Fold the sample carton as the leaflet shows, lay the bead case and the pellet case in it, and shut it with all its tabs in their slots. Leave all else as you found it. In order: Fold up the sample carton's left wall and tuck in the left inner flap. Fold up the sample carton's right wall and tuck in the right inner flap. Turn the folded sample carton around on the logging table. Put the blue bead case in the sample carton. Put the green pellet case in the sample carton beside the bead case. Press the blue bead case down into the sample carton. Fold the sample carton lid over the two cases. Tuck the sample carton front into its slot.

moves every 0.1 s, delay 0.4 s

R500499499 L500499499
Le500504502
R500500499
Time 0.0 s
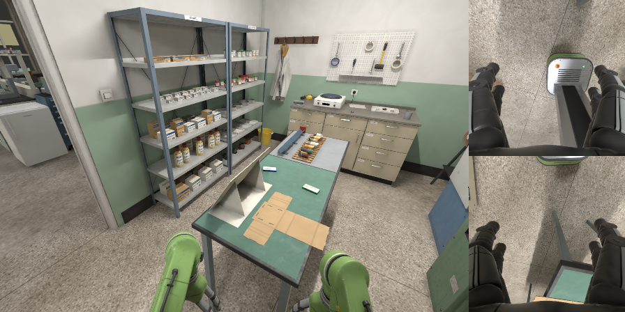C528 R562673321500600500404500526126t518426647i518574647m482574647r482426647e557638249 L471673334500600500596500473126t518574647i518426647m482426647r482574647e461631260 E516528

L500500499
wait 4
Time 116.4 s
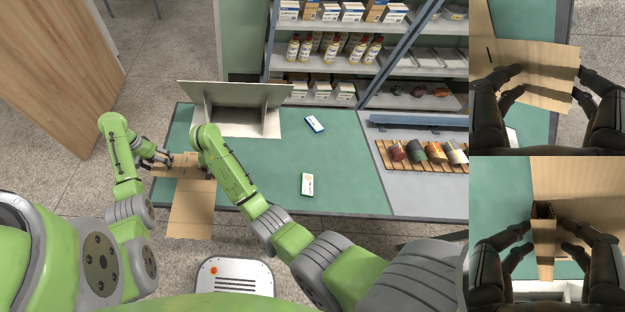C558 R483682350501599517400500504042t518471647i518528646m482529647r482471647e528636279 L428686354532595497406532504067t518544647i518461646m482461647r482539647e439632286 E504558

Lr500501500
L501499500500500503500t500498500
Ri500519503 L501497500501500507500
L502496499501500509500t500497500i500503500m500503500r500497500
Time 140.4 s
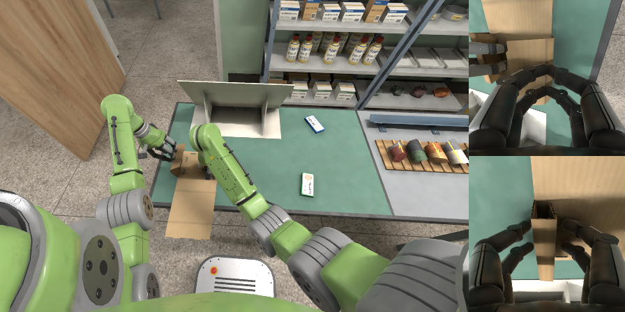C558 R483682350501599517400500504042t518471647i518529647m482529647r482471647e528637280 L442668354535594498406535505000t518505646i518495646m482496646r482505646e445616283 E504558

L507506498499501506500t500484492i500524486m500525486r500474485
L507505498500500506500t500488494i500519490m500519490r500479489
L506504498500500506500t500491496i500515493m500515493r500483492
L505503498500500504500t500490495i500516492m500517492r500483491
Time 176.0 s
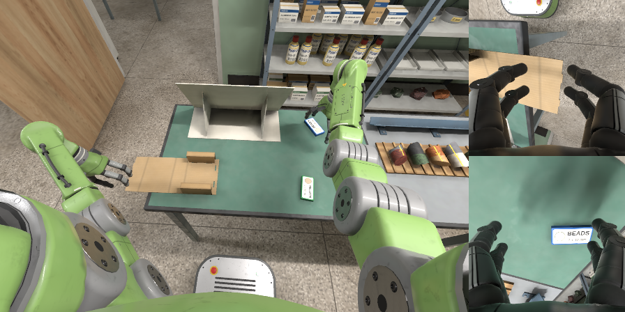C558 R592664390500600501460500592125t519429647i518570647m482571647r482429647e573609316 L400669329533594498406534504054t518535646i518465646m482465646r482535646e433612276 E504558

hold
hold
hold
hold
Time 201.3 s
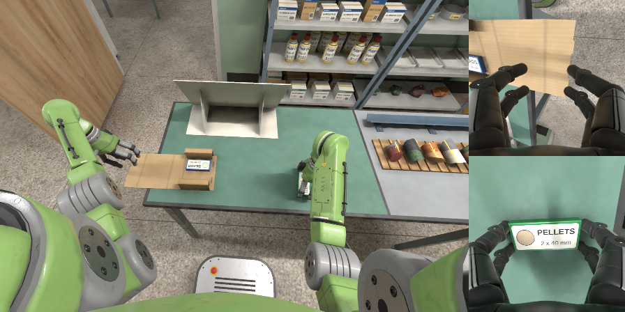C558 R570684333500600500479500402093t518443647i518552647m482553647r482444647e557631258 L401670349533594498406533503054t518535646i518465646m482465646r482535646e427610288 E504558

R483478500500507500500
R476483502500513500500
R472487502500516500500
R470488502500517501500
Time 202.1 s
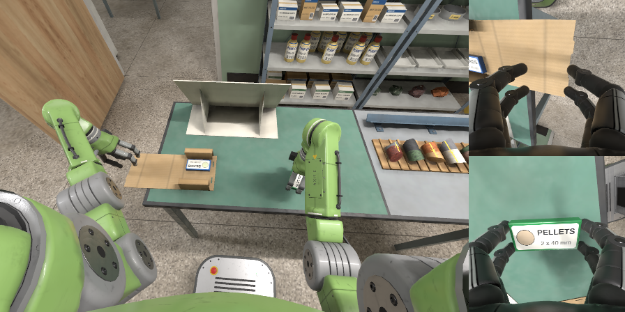C558 R557670334500600500457500410093t518443647i518552647m482553647r482444647e555627259 L401670349533594498406533503054t518535646i518465646m482465646r482535646e427610288 E504558

R469496501500517501500e493498506
R470500501500517501500
R470499502500517501500
R470499502500517501500e492500508
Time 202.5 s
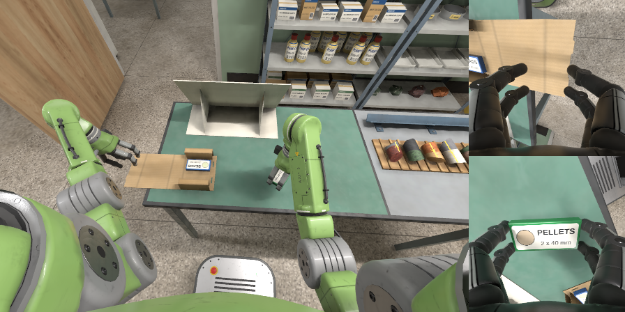C558 R543667335501600500435500424093t518443647i518552647m482553647r482444647e552627262 L401670349533594498406533503054t518535646i518465646m482465646r482535646e427610288 E504558

R470499502500517501500
R471500501500517500500
R471500501501517500500
R470500502501517501500
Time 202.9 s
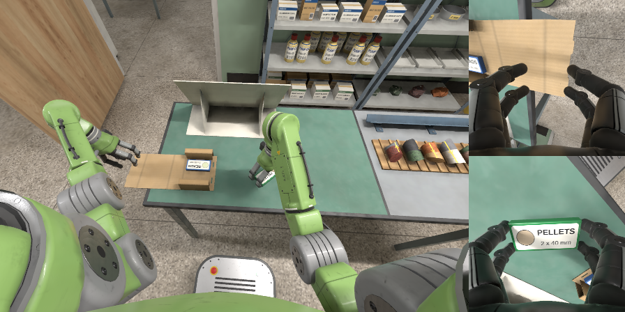C558 R529668336500600499418500443093t518443647i518552647m482553647r482444647e549627265 L402670349533594498406533503054t518535646i518465646m482465646r482535646e427610288 E504558

R470499502500517501500
R471498502500517501500
R471498502500517501500
R471499501500517501500
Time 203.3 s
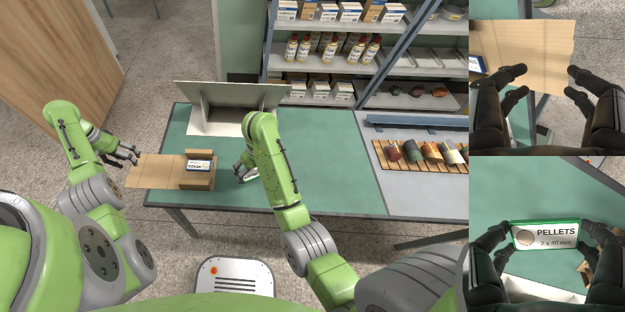C558 R516668337500600500406500466093t518443647i518552647m482553647r482444647e544629269 L402670349533594498406533503054t518535646i518465646m482465646r482535646e427610288 E504558

R470499501500517500500
R472499502501516500500
R483498501501510501500
hold
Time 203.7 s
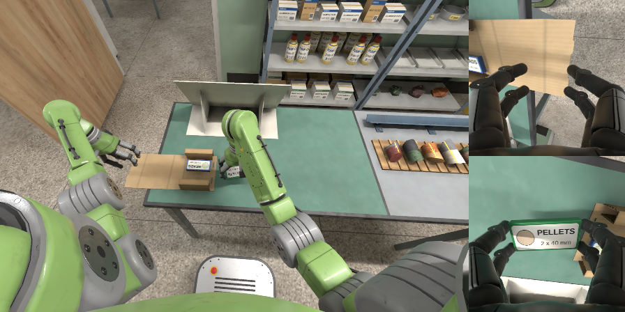C558 R503668338500600499400500491093t518443647i518552647m482553647r482444647e538629274 L402670349533594498406533503054t518535646i518465646m482465646r482535646e427610288 E504558

hold
R502499499
B500501500
B500507500
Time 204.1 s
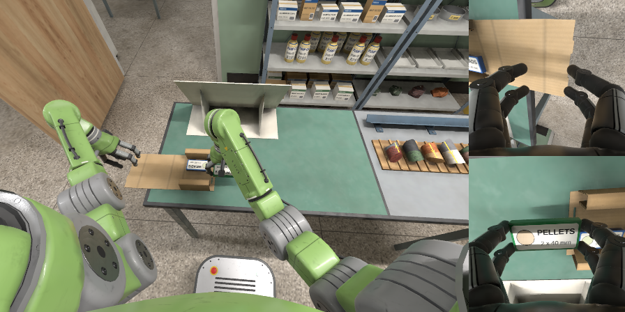C558 R495668339500600500400500506093t518443647i518552647m482553647r482444647e535629276 L402671349533594498406533503054t518535646i518465646m482465646r482535646e428610288 E504558

B500519500
B500532500
B500542500
B500546500
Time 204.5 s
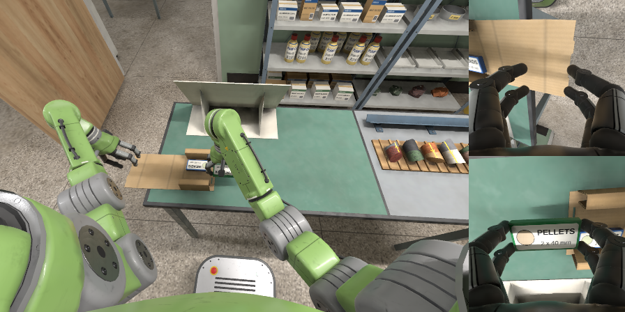C558 R495668339499600500400499506093t518443647i518552647m482553647r482444647e533629277 L401670349533594498406533503054t518535646i518465646m482465646r482535646e426610288 E504558

B500545500
B500540500
B500530500
R507499498 B500516500
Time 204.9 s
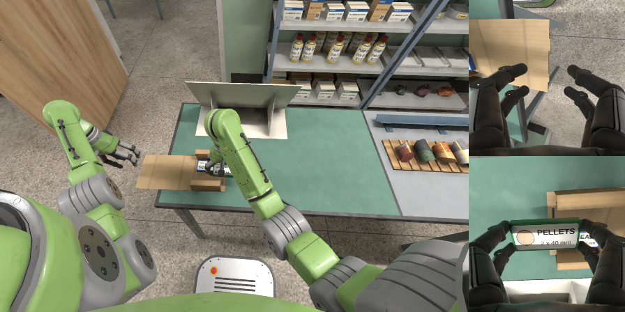C558 R495668339500600500400500506093t518443647i518552647m482553647r482444647e534629277 L401671349533594498406533503054t518535646i518465646m482465646r482535646e426610288 E504558

hold
hold
hold
hold
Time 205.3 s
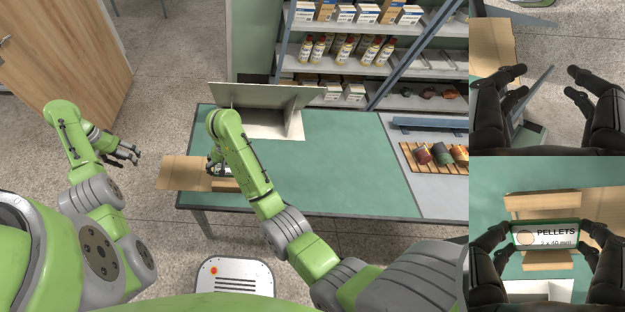C558 R497668339500600500400500506093t518443647i518552647m482553647r482444647e538629276 L404671349534594498406534503054t518535646i518465646m482465646r482535646e431610288 E504558

hold
hold
hold
hold
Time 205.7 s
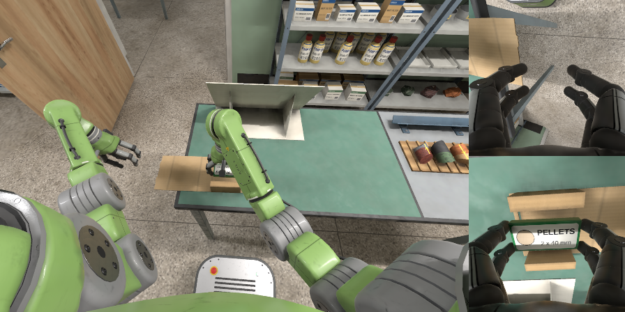C558 R495668339499600500400499506093t518443647i518552647m482553647r482444647e533629276 L401670349533594498406533504054t518535646i518465646m482465646r482535646e426610288 E504558

hold
hold
R500503498500499500500
R499508497500498500500
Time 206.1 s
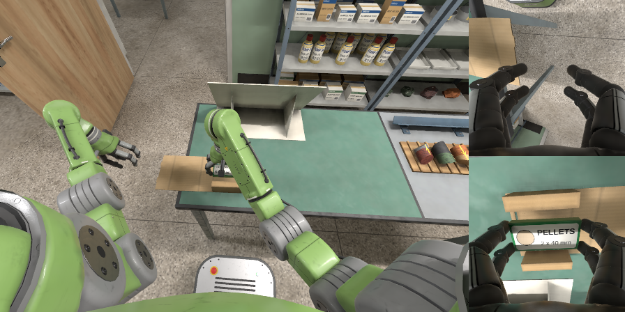C558 R496668339500600500400500506093t518443647i518552647m482553647r482444647e535629276 L402671349534594498406534503054t518535646i518465646m482465646r482535646e428610288 E504558

R500513497
R501516498
R501517500
R501517500
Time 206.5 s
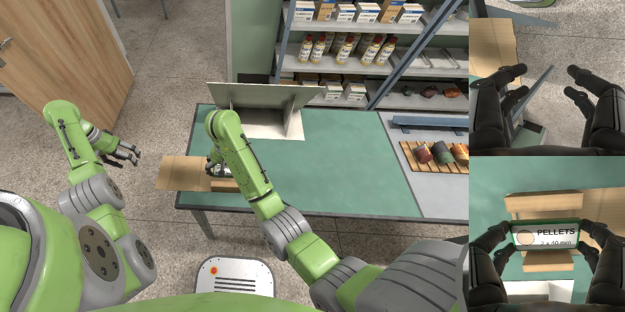C558 R495670339500600500400500505093t518443647i518552647m482553647r482444647e534630276 L402670349533594498406533503054t518535646i518465646m482465646r482535646e427610288 E504558

R501515499
R501513499
R501511499
R501508499
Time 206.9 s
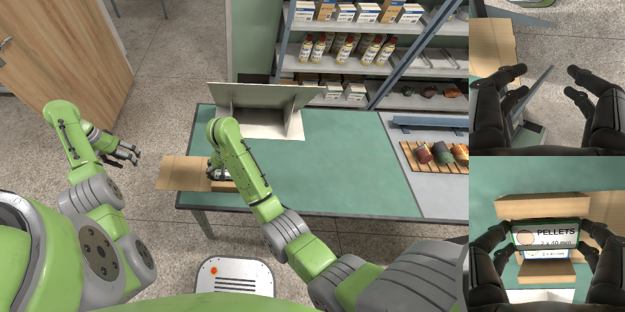C558 R495677339500600499400500504093t518443647i518552647m482553647r482444647e535634275 L402670349533594498406533503054t518535646i518465646m482465646r482535646e427610288 E504558

R501504499
hold
hold
hold
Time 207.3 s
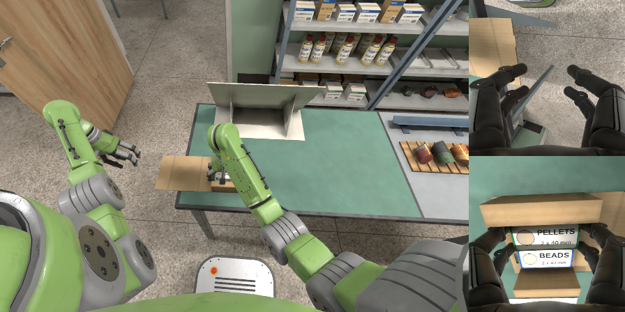C558 R495682339500600500400500504093t518443647i518552647m482553647r482444647e536636274 L402671349533594498406533503054t518535646i518465646m482465646r482535646e427610288 E504558

hold
hold
R501498499
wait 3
R501500498
R501502498
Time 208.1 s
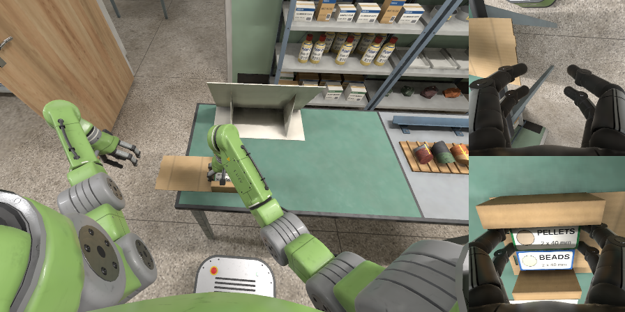C558 R495682339500600500400500504093t518443647i518552647m482553647r482444647e536636274 L402670349533594498406533503054t518535646i518465646m482465646r482535646e427610288 E504558

R500503498
R500502499
R501501499
R501501499
R501501499
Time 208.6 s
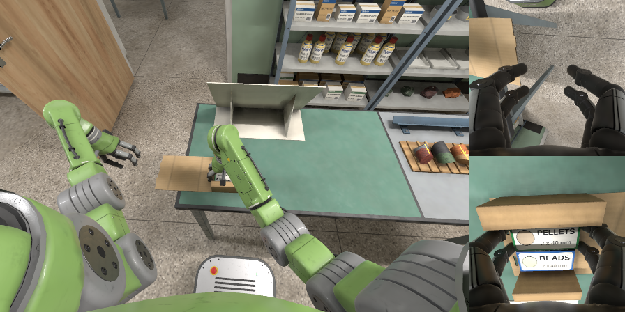C558 R495683338500600500400500504093t518443647i518552647m482553647r482444647e536636274 L402670349533594498406533503054t518535646i518465646m482465646r482535646e427610288 E504558

R501501499
R501502499
R501499499
hold
hold
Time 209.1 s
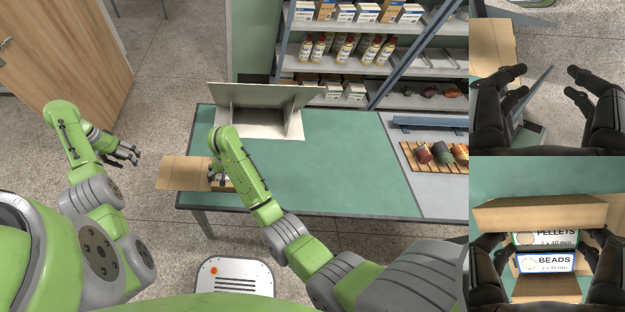C558 R495684339500600500400500504093t518443647i518552647m482553647r482444646e536636274 L402670349533594498406533503054t518535646i518465646m482465646r482535646e427610288 E504558

hold
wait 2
R500499499t500505501i500491501m500491501r500511501
Rt500501500i500499500m500499500r500501500
R500498499t500499500i500501500m500501500r500499500
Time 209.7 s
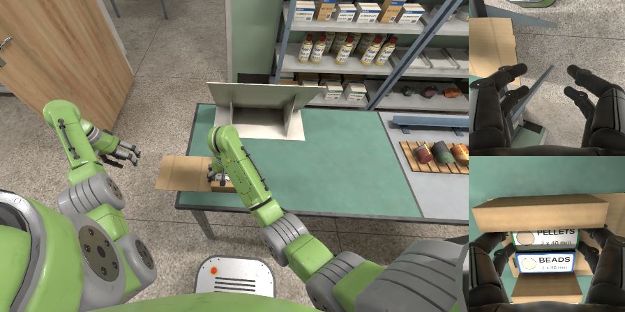C558 R495684338500600500400500504093t518443647i518552647m482553647r482444646e536636274 L402670349533594498406533503054t518535646i518465646m482465646r482535646e427610288 E504558

Rt500498500i500501500m500501500r500498500
R501498499t500498500i500502500m500502500r500498500
R501497499t500497500i500502500m500502500r500498500 Lt500503500i500497500m500496500r500503500
R502494499t500494500i500509500m500508500r500493500 L501503498t500509500i500491500m500491500r500509500
R502491499t500492499i500512500m500511500r500491500 L501507498500500499500t500514500i500486500m500486500r500514500
R501487499r500493500 L501509498t500517500i500482500m500483500r500518500
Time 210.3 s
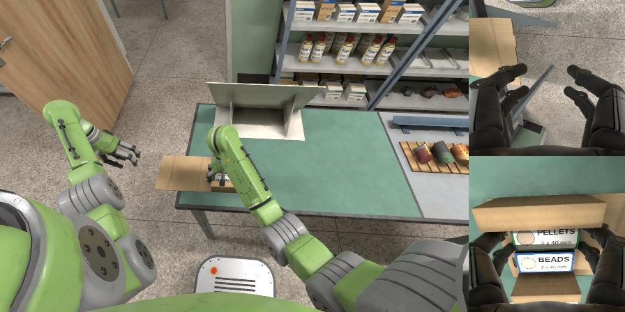C558 R495684338500600500400500504097t518441647i518554647m482555647r482442646e536636274 L402670349533594498406533503054t518535646i518465646m482465646r482535646e427610288 E504558

R501485500t500505499i500497499m500497499r500504500 L500508498501500499500t500518500i500481500m500481500r500519500
R503486500502500501500t500509500i500496499m500497499r500505500 L500508498501500499500t500516500i500481500m500481500r500519500
R504488502504501503500t500511500i500494499m500495499r500507500 L500508498500500499500t500518500i500481500m500481500r500518500
R506491504506501505500t500511500i500493500m500493500r500509500 L500507498500500499500t500514501i500485500m500485500r500515500
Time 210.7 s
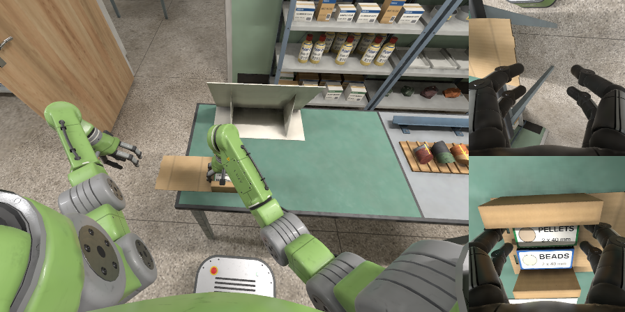C558 R495681338499600500400499504114t518434647i518564647m482564647r482434647e535635274 L402673349534594497406534503074t518546646i518456647m482455646r482545647e427612288 E504558

R507493506508501505500t500507500i500492500m500487500r500512500 L500508498500500499500
R507496506509502506500t500505500i500488500m500487500r500512500 L501508498501500499500t500504500
R508498506510502507500t500504500i500487500m500488500r500512500 L501508498501500499500t500501499
R509499506510502507500t500505500i500487500m500488500r500512500 L500508498500500499500
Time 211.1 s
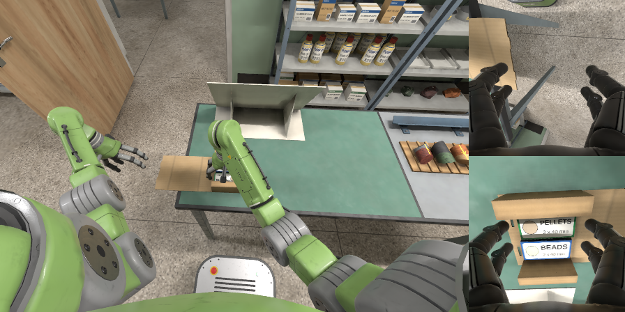C558 R496675340496600504400496505101t518443647i518560646m482560646r482440646e537635273 L402677348536593498407536504121t518568647i518431647m482432647r482568647e426613288 E504558

R509500506509502507500t500506500i500487500m500488500r500512500 L500508499500500499500
R508500507509501507500t500507500i500488500m500488500r500512500 L500509499501500499500
R507500507510501506500t500508500i500488500m500488500r500512500 L501509498501500499500
R507501506509502506500t500508500i500488500m500488500r500512500 L501508498500500499500
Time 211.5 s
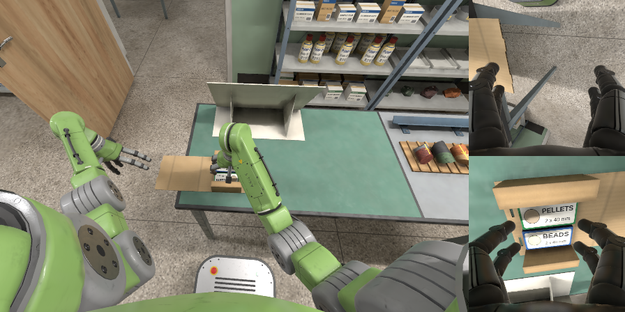C558 R499674343487598517401486506080t518450646i518546646m482546646r482454646e542640267 L401681348538593498408538504126t518574647i518426647m482426647r482574647e425615289 E504558

R507502504508502506500t500511500i500488500m500488500r500512500 L501509498500500499500
R506502504508501505500t500512500i500488500m500488500r500512500 L502512498
R506503504507501504500t500505500i500496500m500495500r500505500 L503514498
R505503503506501504500t500505500i500495500m500495500r500505500 L504515498
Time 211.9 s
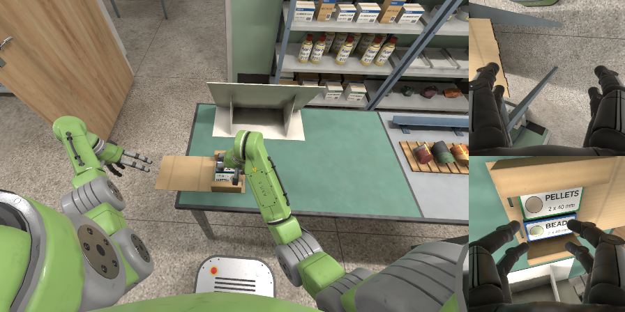C558 R501674347479593530403476506057t518459647i518532646m482532647r482468647e546643261 L401685348540592498408540504126t518574646i518426647m482426647r482574647e424616289 E504558

R504504501504501503500t500505500i500495500m500495500r500505500 L505515499
R503504501503501502500t500505500 L505514499
R502503501502500502500t500505500i500495500m500495500r500505500 L504514499
R502503499501500501500t500505500i500495500m500495500r500505500 L507514499
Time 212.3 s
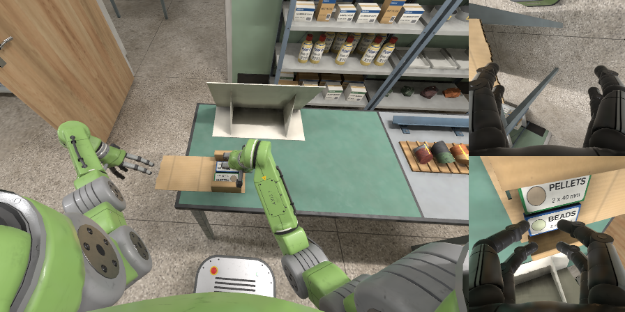C558 R503675350473588540405469505036t518470647i518522646m482521647r482479647e549645256 L402691347541591498409541504126t518574646i518426647m482426647r482574647e424619289 E504558

R501503498t500505500i500495500m500495500r500505500 L511512499
Rt500504500i500495500m500495500r500505500 L514508498
R501502499t500504500i500495500m500495500r500505500 L514504498
Rt500504501i500495500m500495500r500505500 L509501499
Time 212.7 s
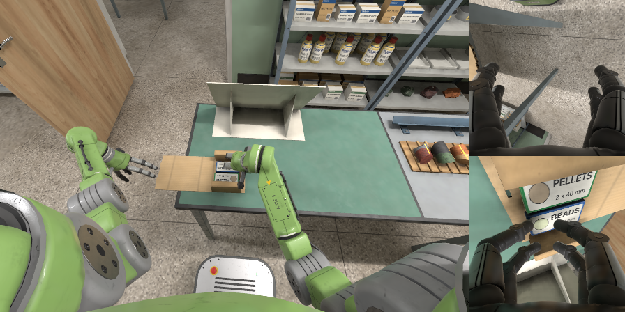C558 R504676350470585543406465504024t518476646i518516646m482516647r482484647e550646254 L403697348541591498409541504126t518574646i518426647m482426647r482574647e425621290 E504558

Rt500503501i500495500m500495500r500505500
Rt500504501i500495500m500495500r500505500
Rt500505500i500496500r500504500 L501499499
Rt500505500i500497500
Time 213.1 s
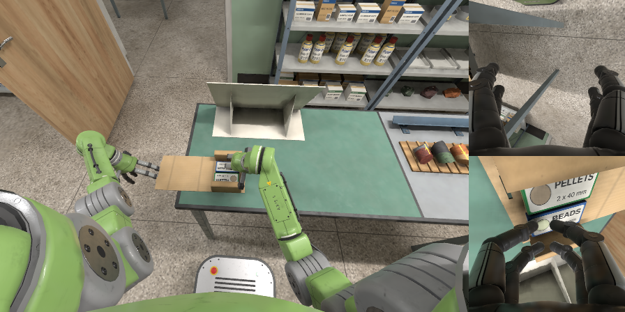C558 R504677350471585543406466504012t518483646i518511647m482510647r482490647e550646254 L409701347540591498409540504126t518574646i518426647m482426647r482574647e428624288 E504558

R501501499t500505500 L501499499
R501503499t500505500
R501505499t500505500
R500506499t500501500i500496499m500495498r500505498
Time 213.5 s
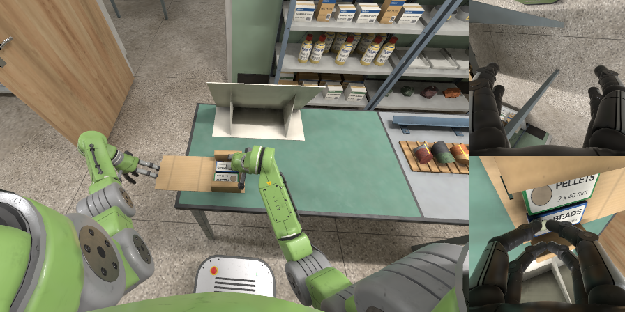C558 R504677350471585543406466504001t518488647i518505647m482507647r482493648e550646254 L409701347540591498409541504126t518574646i518426647m482426647r482574647e428624288 E504558

Rt501504498i500490495m500489495r500511495
R500505499t501507496i500483492m500484492r500516492
Rt501509495i500480490m500481490r500519490
Rt501509496
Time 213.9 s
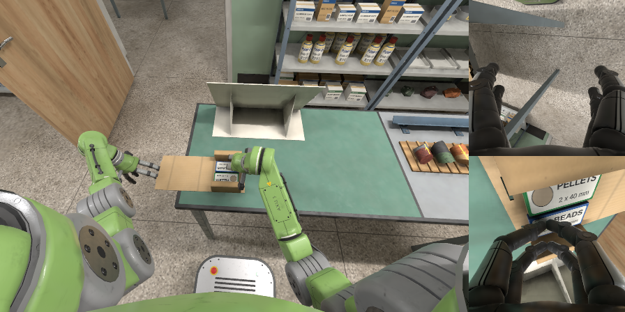C558 R504678351471585544406465504000t518494646i518507648m482507648r482493648e550646254 L409701348540591498409541504126t518574646i518426647m482426647r482574647e428624288 E504558

hold
hold
L502495499
L504491499
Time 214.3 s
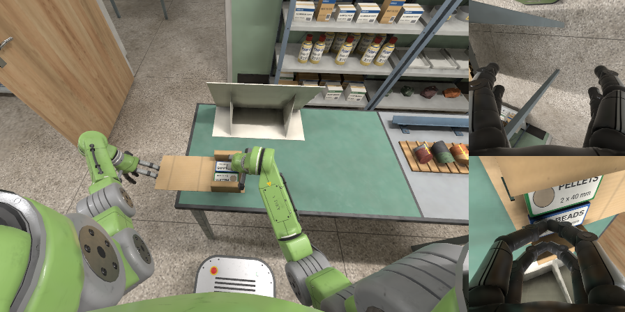C558 R504679351471585543406465504000t518496645i518506647m482505647r482495647e550646254 L409701348540591498409541504126t518574646i518426647m482426647r482574647e428624288 E504558

R500505498 L504489499
L504488499
L503486499
L503485500i500499499m500497499
L503484499
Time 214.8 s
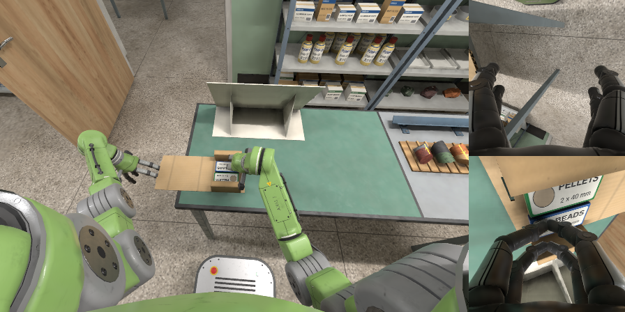C558 R504679351471585543406466504000t518496645i518506647m482505647r482495647e550646254 L410698348540591498409540504126t518574646i518426647m482427647r482574647e429623287 E504558

L503483499i500498499m500496498
L505482499
L506482499
L508482499i500498499
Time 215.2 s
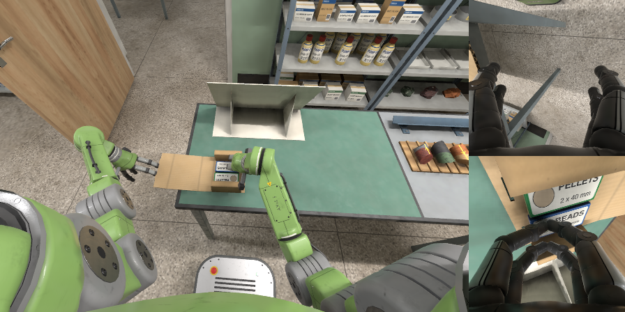C558 R504679351471585544406465504000t518496645i518506647m482505647r482495647e550646254 L410693348540591498409540504126t518574646i518428647m482428648r482574647e430621287 E504558

L509482499m500496498
L511483499
L511483500
L511483499
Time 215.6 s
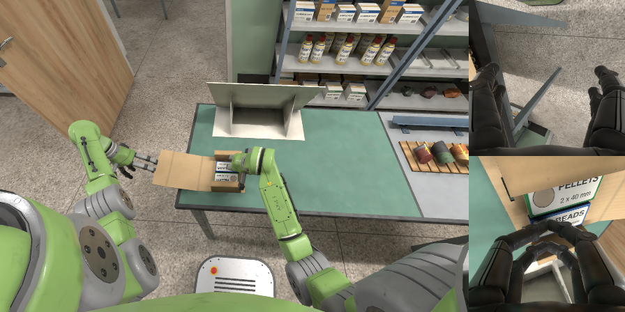C558 R504679351471585544406465504000t518496645i518506647m482505647r482495647e551646254 L412685347540591499409540504126t518574646i518426647m482427647r482574647e431618285 E504558

R499505498 L511484499i500501501m500497499
L512485499
L512485499
L512487499i500501500
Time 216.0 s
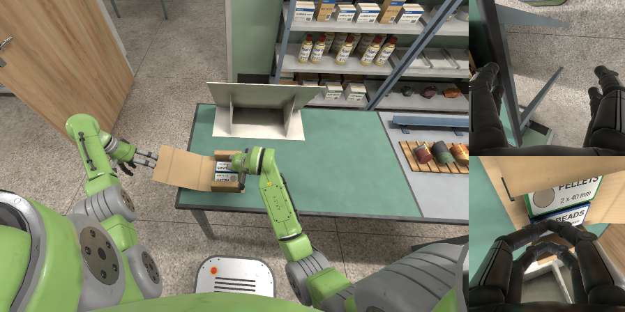C558 R504679351471585544406465504000t518496645i518506647m482505647r482495647e550646254 L416678347540592498409540504126t518574646i518425646m482426646r482574647e433615284 E504558

L512488499m500499500
L513488499
L513489499
L512491499
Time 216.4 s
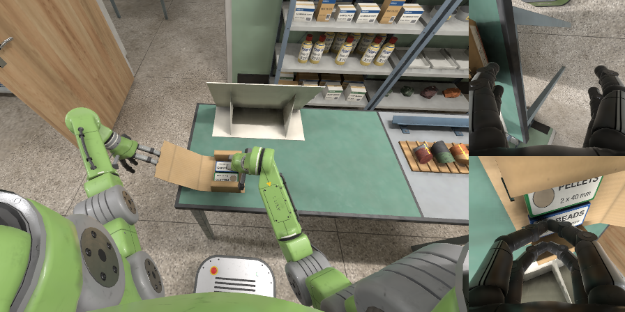C558 R504679351471585544406465504000t518496645i518506647m482505647r482495647e550646254 L420672347540592498408540504126t518574646i518426647m482425646r482574647e436613282 E504558

L511492499m500499499
L510493499
L509494499m500499499
L506496499
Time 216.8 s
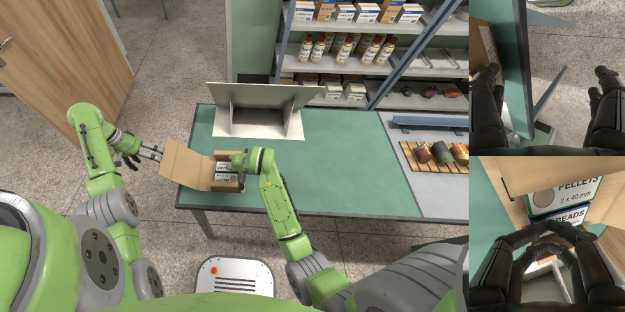C558 R504679351471585544406465504000t518496645i518506647m482505647r482495647e550646254 L425667347540592498409540504126t518574646i518426647m482425647r482574647e439611281 E504558

hold
hold
hold
L501501499
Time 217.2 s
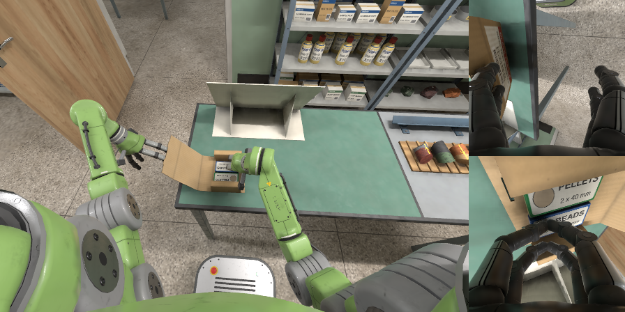C558 R504679351471585544406465504000t518496645i518506647m482505647r482495647e550646254 L429664347540591498409540504126t518574646i518426647m482427647r482574647e440610280 E504558

L502504499
L506510499m500498499
L510515499
L513519500
L514522500
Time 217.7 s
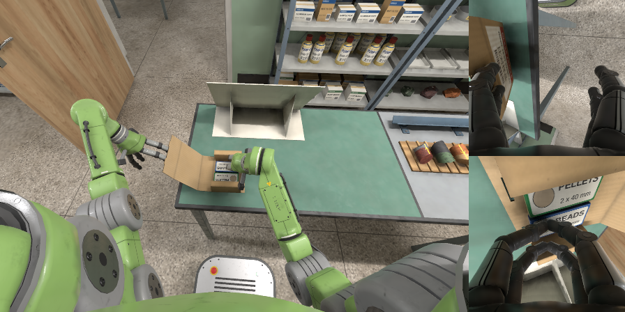C558 R504679351471585544406465504000t518496645i518506647m482505647r482495647e550646254 L430665347541591498409541504126t518574646i518426647m482426647r482574647e440610280 E504558

L515522499
Re500500499 L514521498e506516495
L514519499
L514518499
